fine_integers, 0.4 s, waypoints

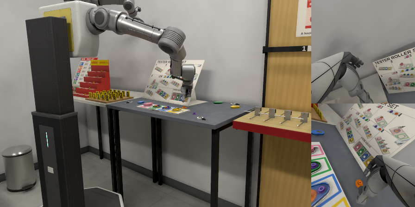R 486 -483 896, -4 12 -99, 95 30 0, 23, tips 15 23 122, 17 78 123, 7 47 80, -11 44 71. L 676 -41 1347, 0 0 -100, -100 0 0, 104, tips 9 10 133, 25 -112 135, 7 -113 135, -11 -113 131. Base. Camera -953 -1142 1196, 84 51 -19, 51 -86 -3
48616,-48322,89610,-17909,-24488,-1158,2307,1525,2339,12187,1721,7806,12347,669,4725,8027,-1075,4360,7105,67581,-4137,134650,-22217,22203,48,10370,877,991,13309,2490,-11247,13484,650,-11255,13532,-1138,-11327,13127,0,0,0

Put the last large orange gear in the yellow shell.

49872,-49093,87937,-18203,-24346,-1054,2320,1569,2311,12190,1724,7811,12343,668,4726,8037,-1073,4359,7114,67437,-4094,134736,-22216,22203,29,10370,877,991,13309,2491,-11247,13484,650,-11254,13532,-1139,-11327,13128,19,0,4
